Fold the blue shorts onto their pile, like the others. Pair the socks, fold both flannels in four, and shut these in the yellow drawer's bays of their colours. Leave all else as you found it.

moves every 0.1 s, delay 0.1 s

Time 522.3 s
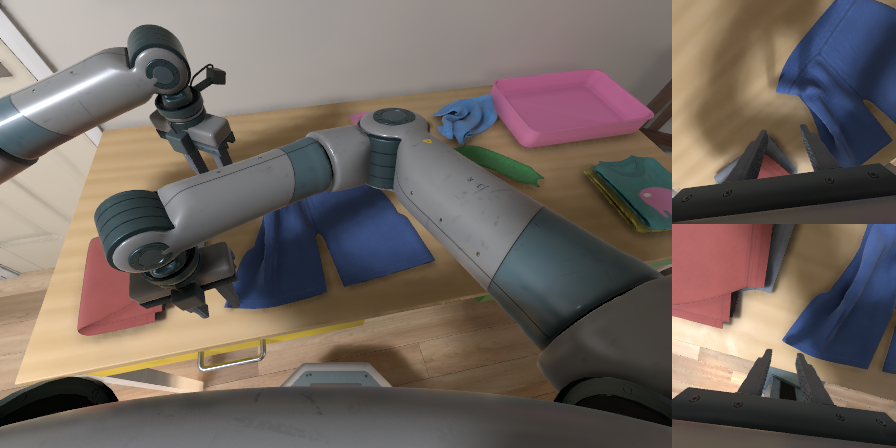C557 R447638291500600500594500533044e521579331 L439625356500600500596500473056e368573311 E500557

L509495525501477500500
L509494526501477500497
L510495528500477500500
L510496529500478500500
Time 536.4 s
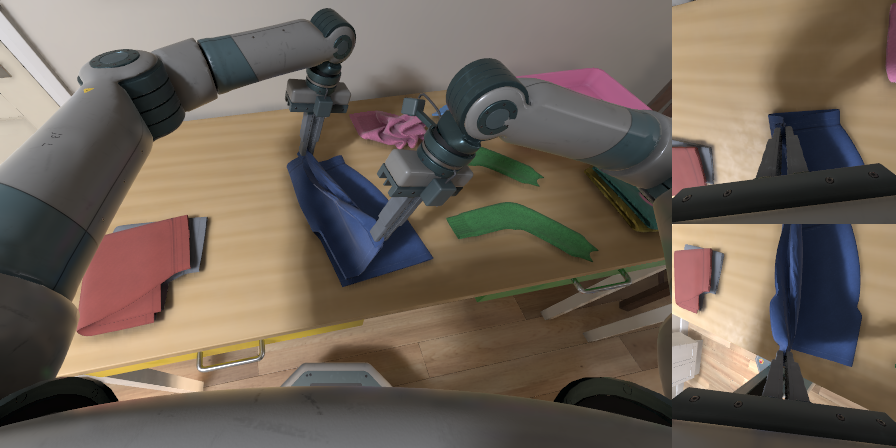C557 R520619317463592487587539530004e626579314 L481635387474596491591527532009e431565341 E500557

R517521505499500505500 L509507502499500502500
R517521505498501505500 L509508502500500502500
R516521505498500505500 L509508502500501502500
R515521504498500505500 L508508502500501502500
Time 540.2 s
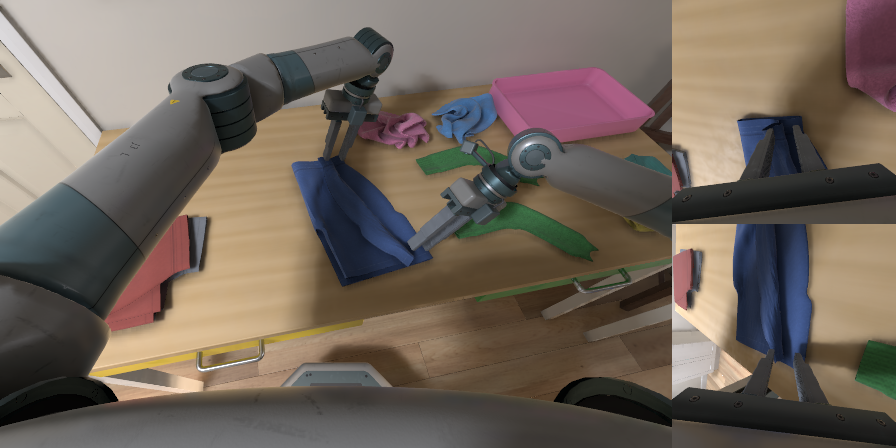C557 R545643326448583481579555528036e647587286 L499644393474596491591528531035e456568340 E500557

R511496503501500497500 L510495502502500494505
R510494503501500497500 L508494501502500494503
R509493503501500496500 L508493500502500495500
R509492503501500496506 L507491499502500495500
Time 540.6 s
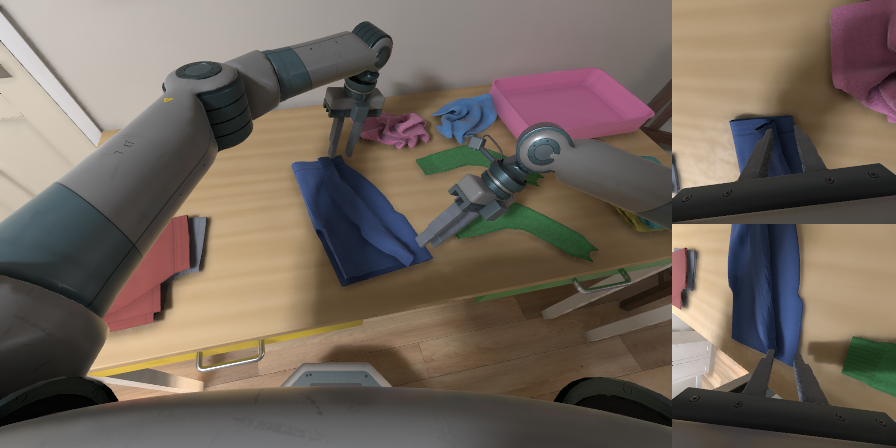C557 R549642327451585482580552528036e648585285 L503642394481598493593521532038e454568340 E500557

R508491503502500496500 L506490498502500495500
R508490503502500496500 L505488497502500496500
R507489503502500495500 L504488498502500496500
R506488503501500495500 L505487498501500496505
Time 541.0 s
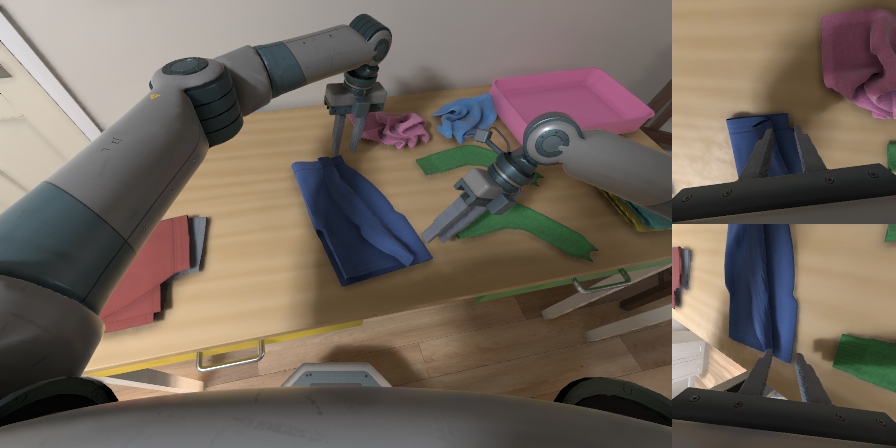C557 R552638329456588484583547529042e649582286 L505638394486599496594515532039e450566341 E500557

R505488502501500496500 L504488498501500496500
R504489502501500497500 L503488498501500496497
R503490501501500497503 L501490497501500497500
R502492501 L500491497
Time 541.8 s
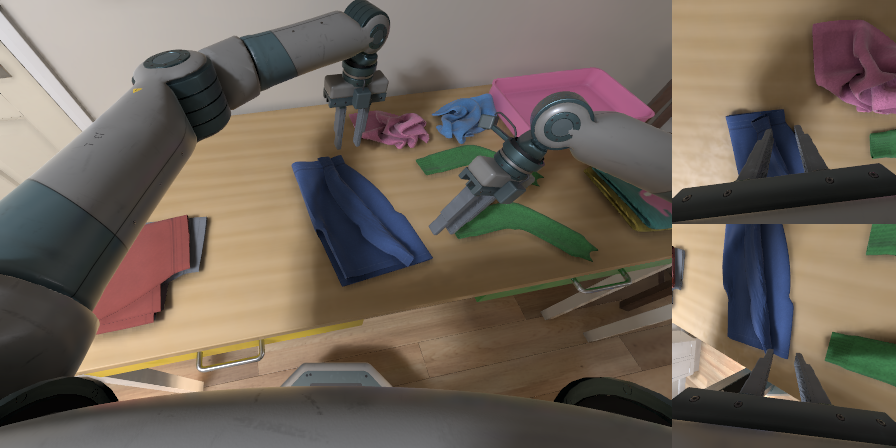C557 R554634330460590485585543529040e648579287 L506634393491600497594510532040e446565341 E500557

hold
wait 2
R495499500502496499504 L493497497500503500504
R490499500504492498512 L486494495500506499503
R484498502506486497500 L478492492500510498500
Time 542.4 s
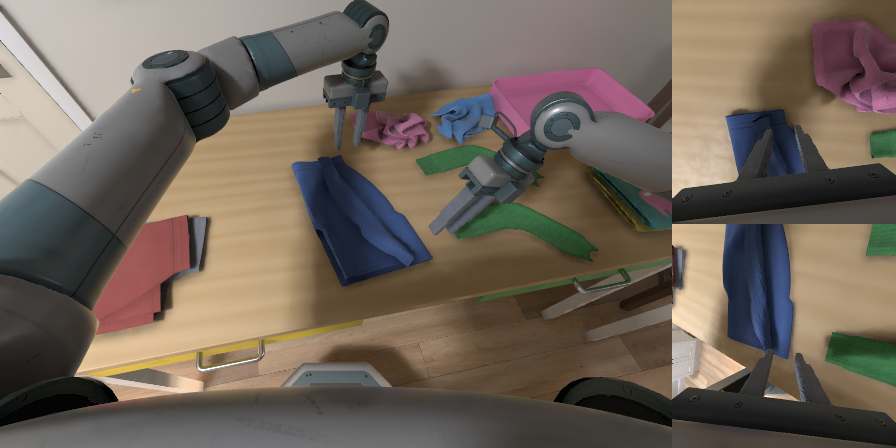C557 R553634330460591485585542532051e647580289 L505633393491600497595510531043e443565341 E500557

R479497503507483497507e481502526 L472491490500513498500e464496500
R478498504508481496500 L469490488500515498500
R478499504508480496507 L468490487500516498503
R479500505508480496500 L469492486499516498500
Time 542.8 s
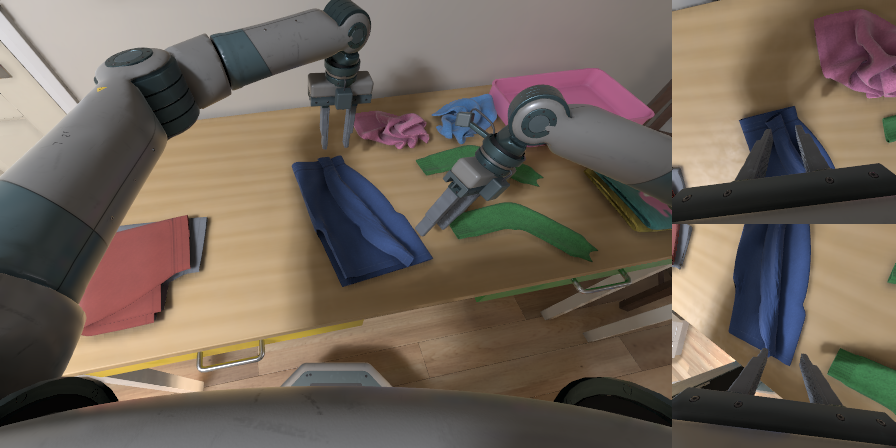C557 R546634331468594486576534555066e640581298 L495630389493600499599507513044e429564341 E500557

R478499506508480497508 L470493485499516498503
R477499506508480497500 L471493485499516497500
R476499505508480497507 L471493485500516497500
R476499505509480496500 L471493485500516498500
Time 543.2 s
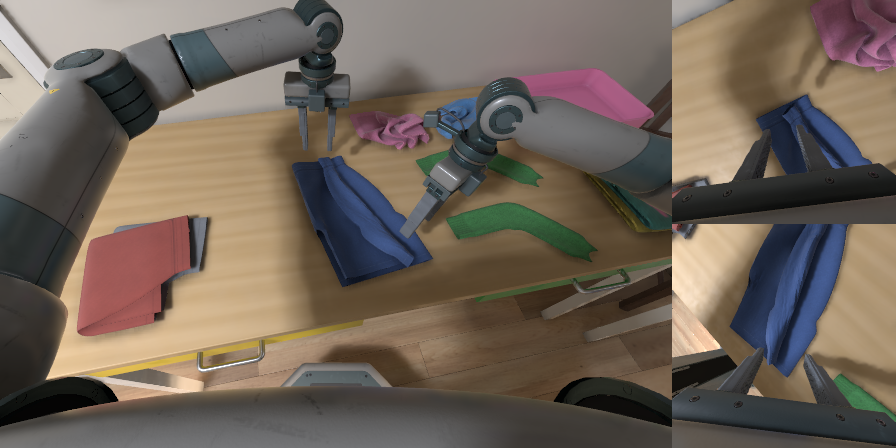C557 R539634333474596487563527573080e632582308 L486629385496600500600504495047e415564339 E500557

R477499506509480496507 L471494484500516498503
R478499506509480496500 L473495483499516498500e468497490
R478499506508480497506 L473497483499516498500
R478500506507480497500 L474498483499517499500
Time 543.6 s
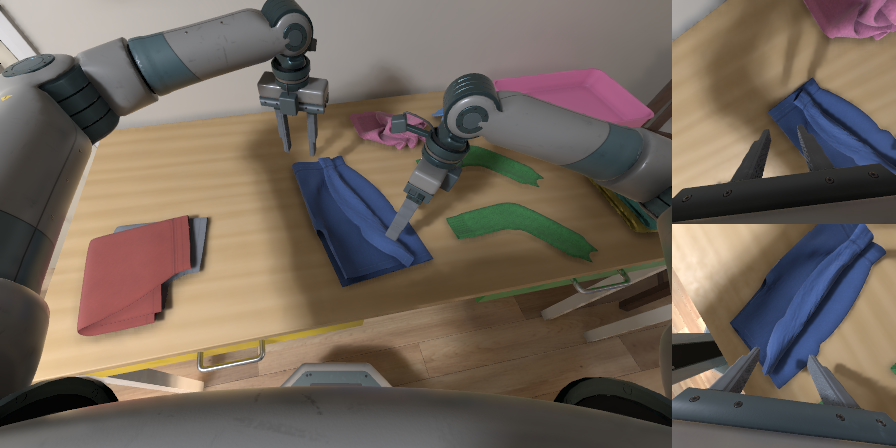C557 R532634336481598492544515589093e623582316 L476627380499600500597501475050e403563335 E500557

R478501506506479497506 L474499482499518499503
R478501506505479497500 L475499482500520499500
R478502506504479497506 L476499482500520500500
R478503506503479497500 L476499482500521500500
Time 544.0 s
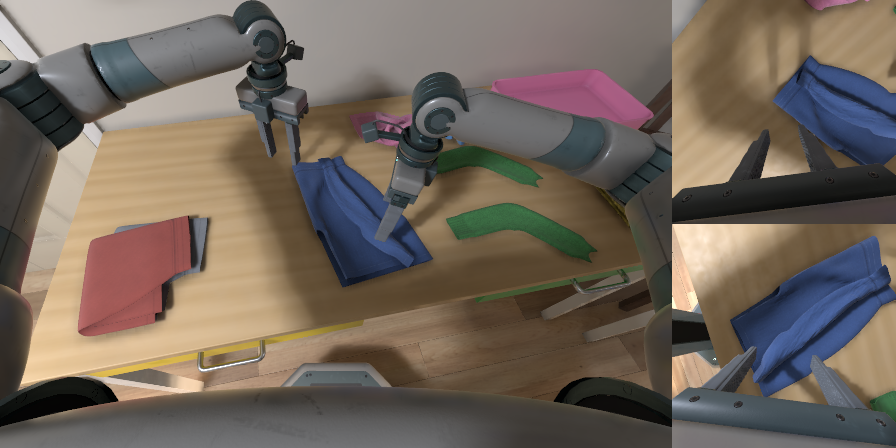C557 R524635338487599495520508598105e613582323 L467627374500600501589500454053e392564330 E500557

R478503507503479497505 L476499482499521500503
R478505507503479497500 L476500482499521500500
R478506507504479497506 L476500481500521500500
R478507507504479497500 L477500481500521500500
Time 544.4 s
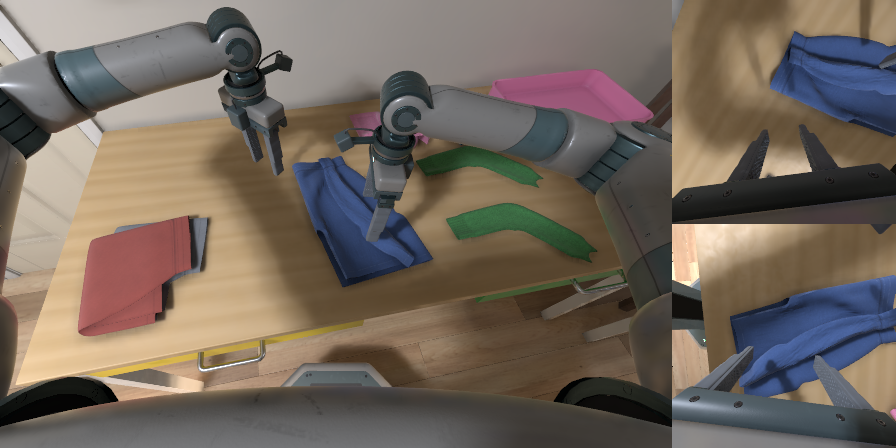C557 R515637341492600495490504599117e603582328 L458627367500600500572500430056e383564325 E500557

R477508507504479497505 L477500480500521501503
R477508508503479497500 L478500480500521501500
R478509507503479497504 L479500480500520501500
R480508507503480497500 L481500481499519500500
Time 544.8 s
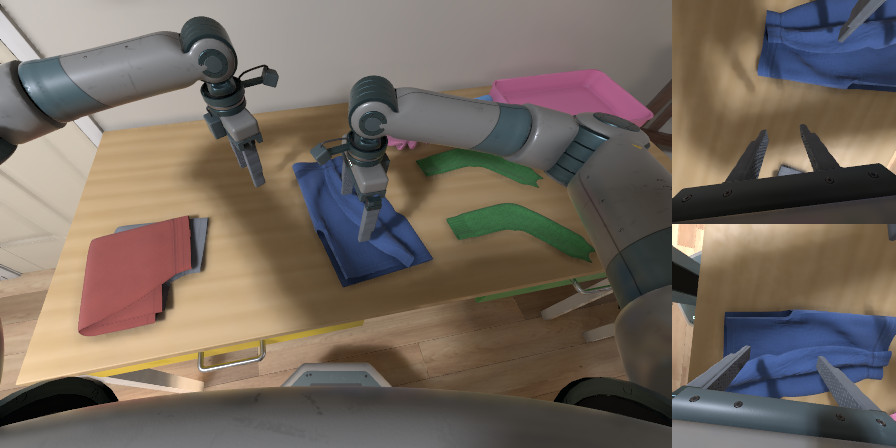C557 R508640344497600497468501595126e593581333 L451628361500600501554501416059e375563320 E500557

R482508506503483498500 L484500482499517500500
R486506505503487498500 L487500485499513500500
R490504504502490499500 L491500488500510500504
R495502502
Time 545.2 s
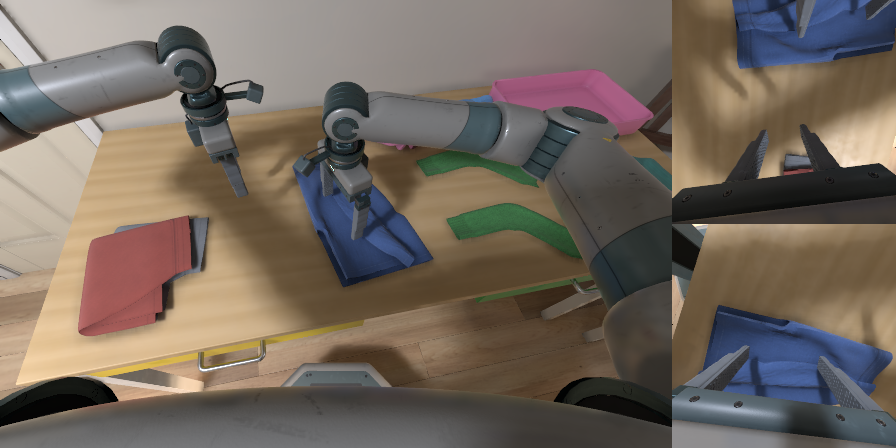C557 R502643346500600500450500586126e586581335 L445628355500600500536500407060e370563315 E500557

L499499496500503500497
hold
hold
hold
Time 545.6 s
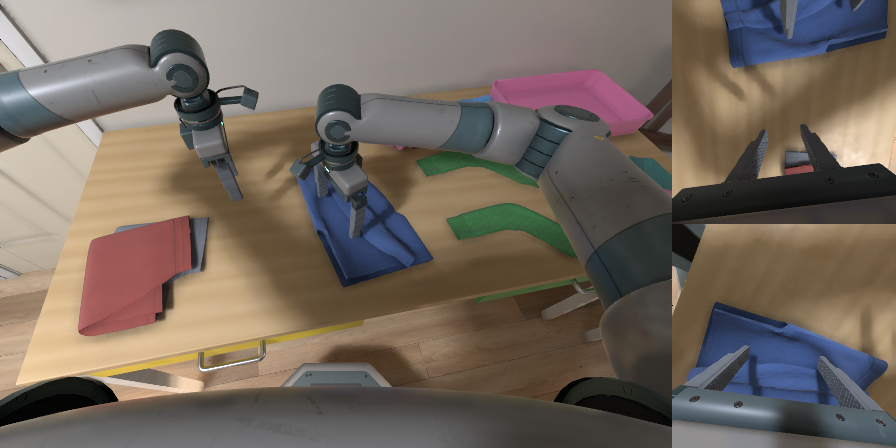C557 R501644347500600501447500585126e585581335 L444628354500600500533500405060e369563314 E500557

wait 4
R502499499 L502499500e503497503
hold
L502499499
hold
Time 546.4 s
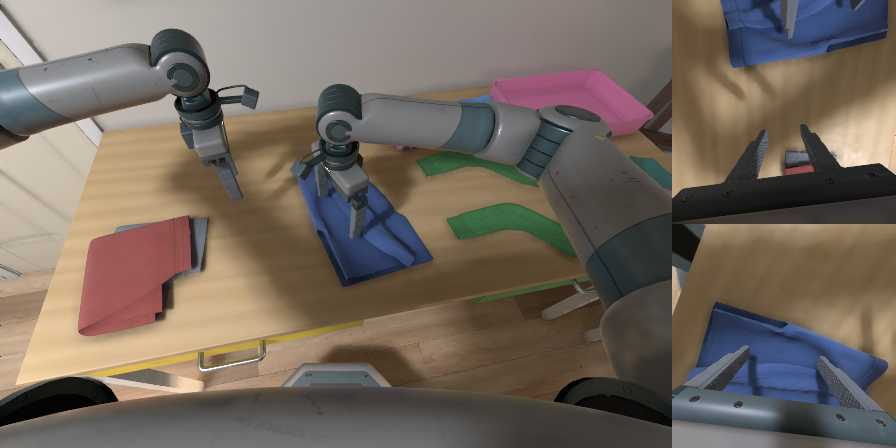C557 R501643347500600501447500585126e585581335 L444628354500600500533500405060e369562315 E500557

hold
L501499499
hold
R501501499
R501503500
R501505500
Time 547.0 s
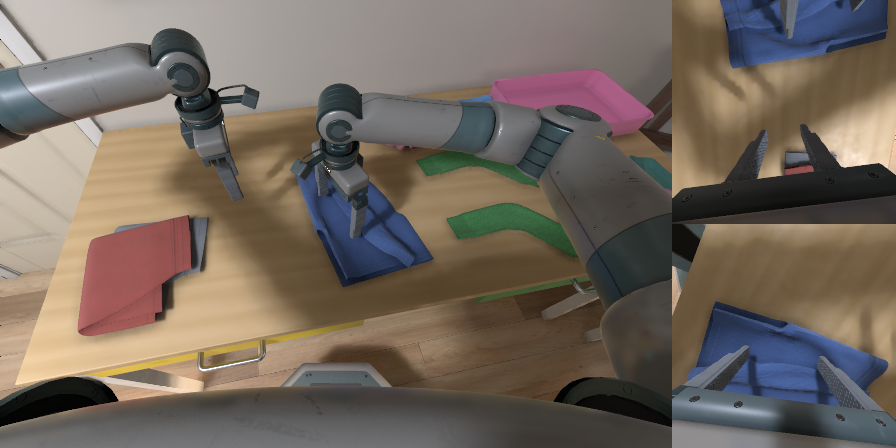C557 R501644347500600501447499585126e585581335 L445628354500600500533500405060e369562315 E500557

R500505500
R500506500
R501506499
R501506499
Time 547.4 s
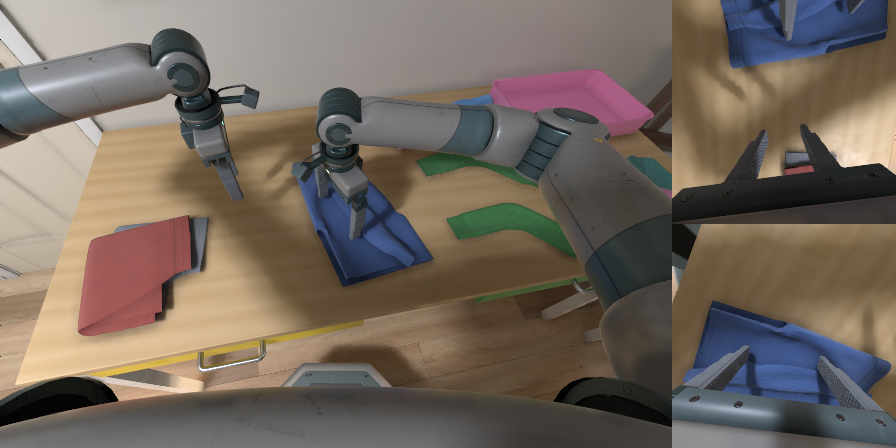C557 R501646347500600501447499585126e585582335 L445628354500600500533500405060e369562315 E500557

R502506499
R501506500
R501507500
R501506500
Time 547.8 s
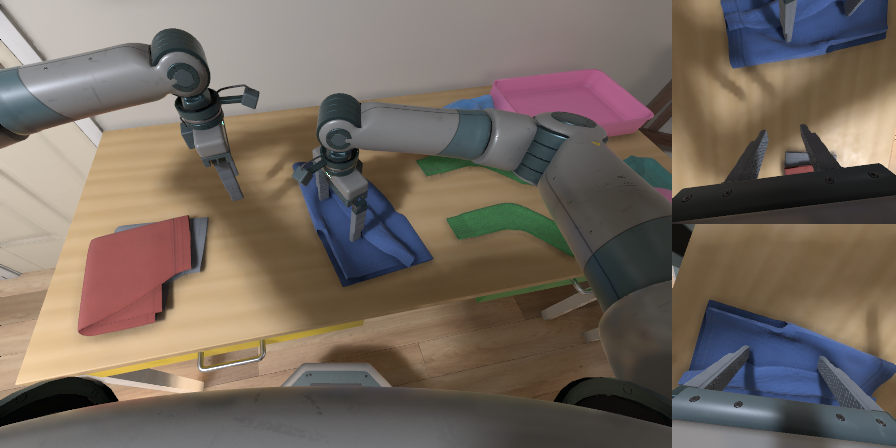C557 R501648347500600501447500585126e585584334 L445628354500600500533500405060e369562315 E500557

R501506499
R501505499
R501504499
hold
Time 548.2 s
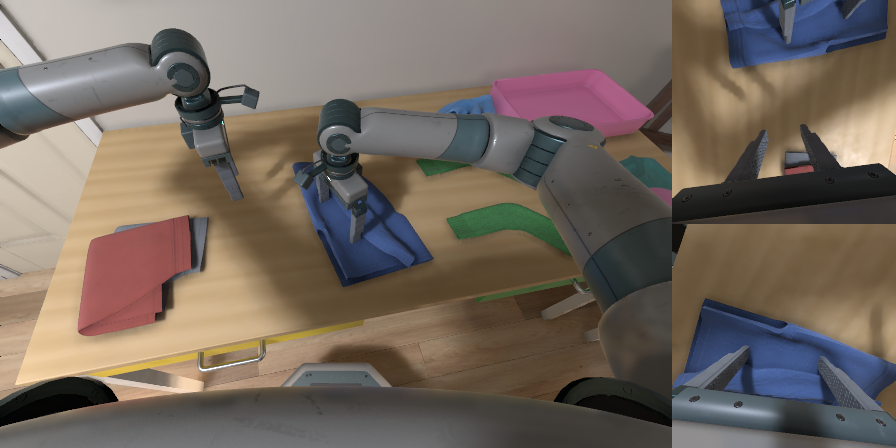C557 R502651347500600501447500585126e585585334 L445628354500600500533500405060e369562315 E500557

R501499499
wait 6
R502498500
R504497501499499500500
R507497503
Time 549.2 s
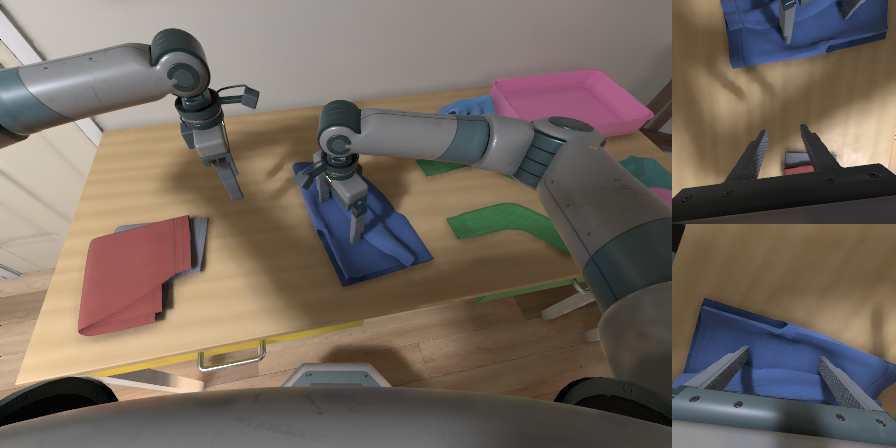C557 R502650347500600501447500585126e586585334 L445628354500600500533500405060e369562315 E500557

R509498504
R510499505
R511499505
R511499505
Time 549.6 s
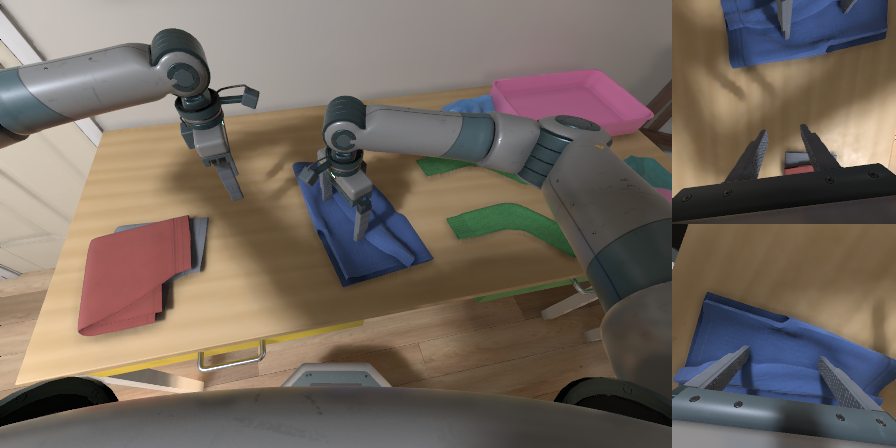C557 R505650349500600500446500584126e588584333 L445628354500600500533500405060e369562315 E500557

R511499505
R511500506
R511500506
R511499506
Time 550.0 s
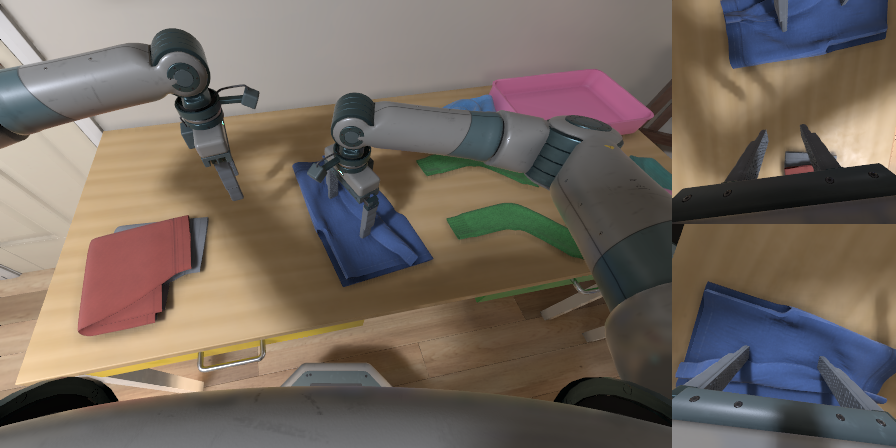C557 R509650352500600500446500584126e591583332 L445628354500600500533500405060e369562315 E500557

R511499506
R511499506
R512500505
R512499505
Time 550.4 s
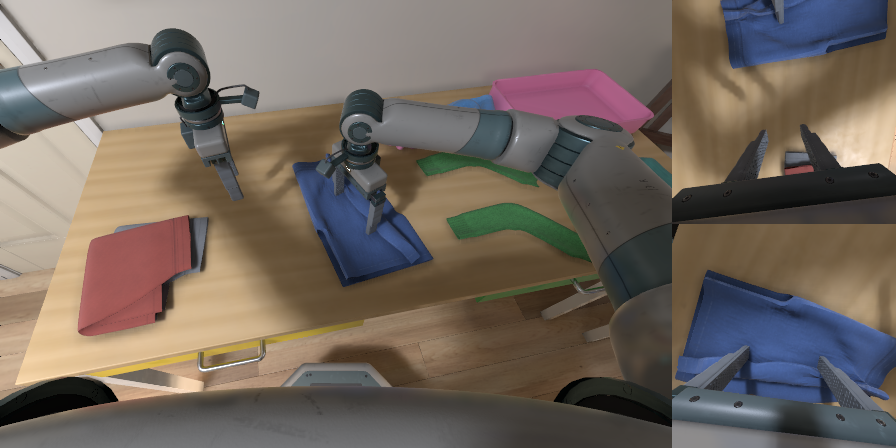C557 R512650354500600500446500584126e594583332 L445628354500600500533500405060e369562315 E500557

R512499505
R511499505
R510500505
R508500504
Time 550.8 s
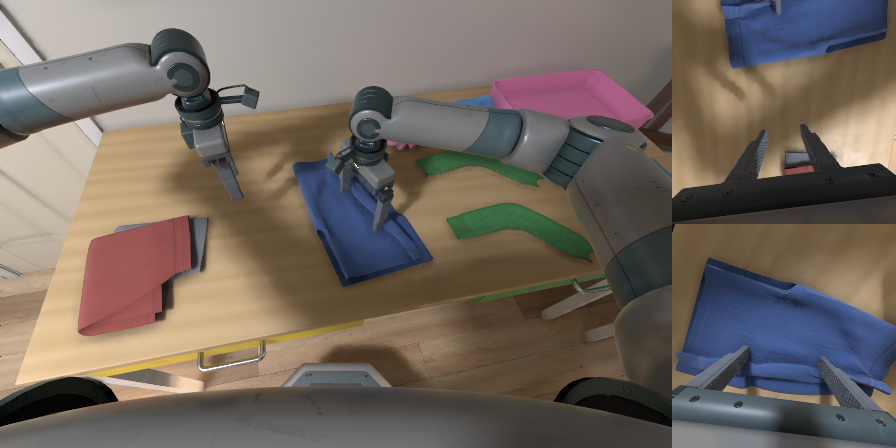C557 R516650356500600500446500584126e597582331 L445628354500600500533500405060e369562315 E500557

R506500503
R504499501
hold
hold
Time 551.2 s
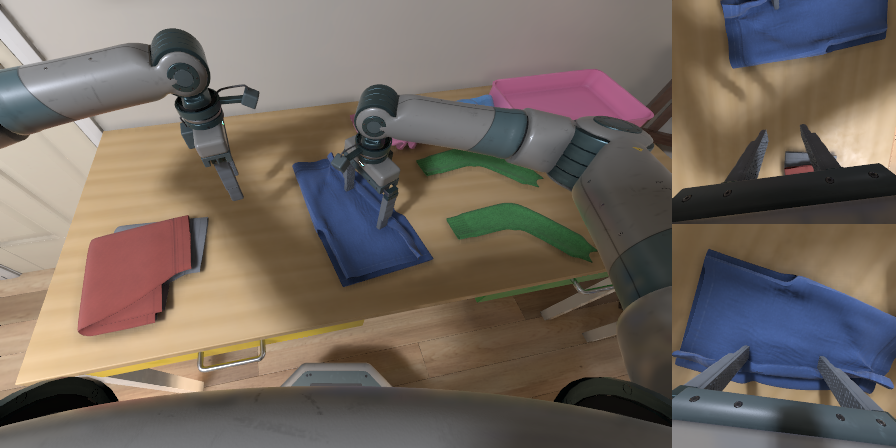C557 R518650357500600500446500584126e598582330 L445628354500600500533500405060e369562315 E500557

hold
hold
hold
hold
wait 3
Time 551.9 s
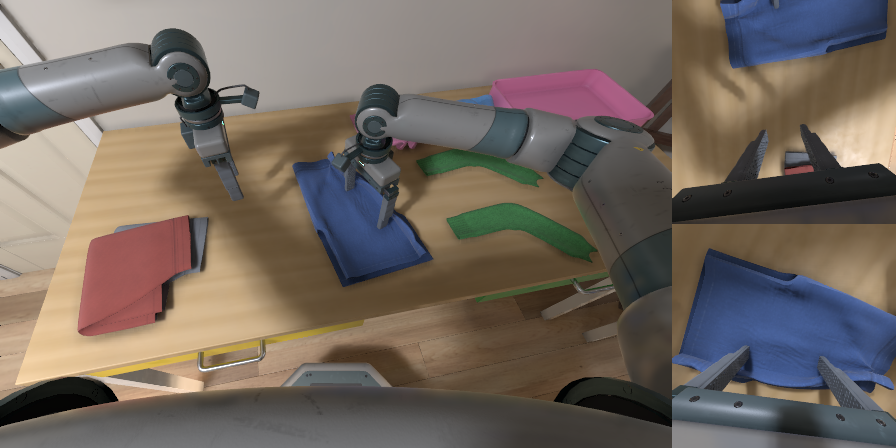C557 R518650357500600500446500584126e598582330 L445628354500600500533500405060e369562315 E500557

hold
hold
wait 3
R503499501
R506499502
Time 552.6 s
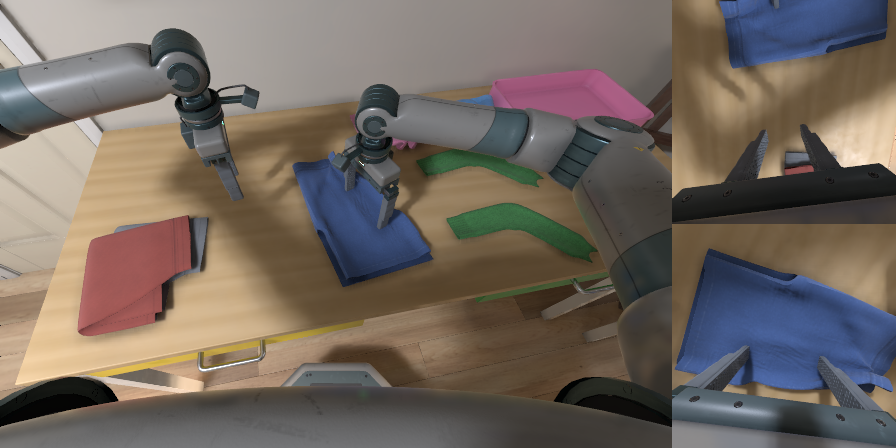C557 R518650357500600500446500584126e598582330 L445628354500600500533500405060e369562315 E500557

R509498504500501501500
R511498505
R512498506
R513498506
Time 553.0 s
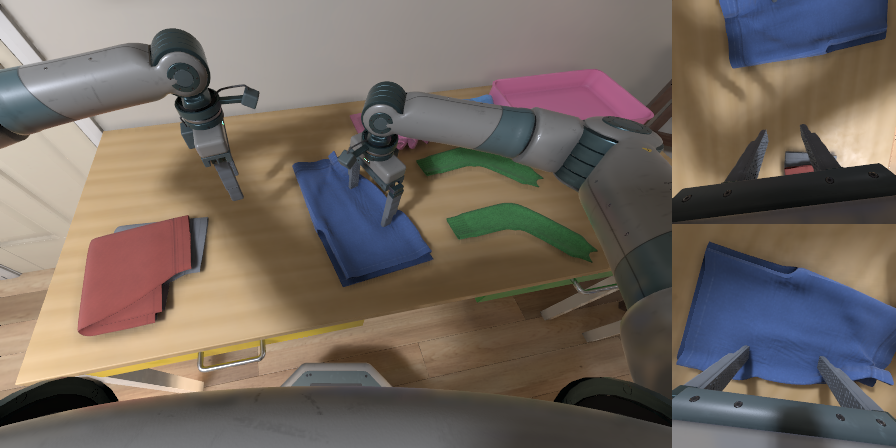C557 R521650359499600500447500585126e601582329 L445628354500600500533500405060e369562315 E500557

R513497506501500500500
R513497506
R514497507
R514498508
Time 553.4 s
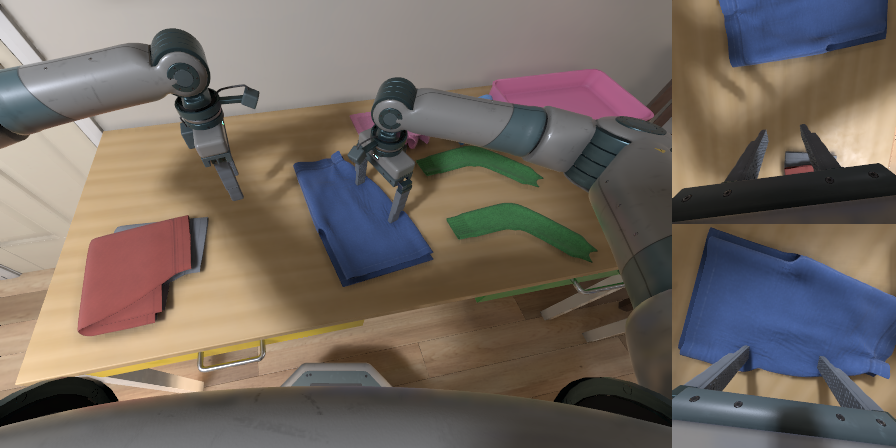C557 R526649362499600500447499585126e604581328 L445628354500600500533500405060e369562315 E500557

R514498508
R514497508
R513497507
R512496506500500500497
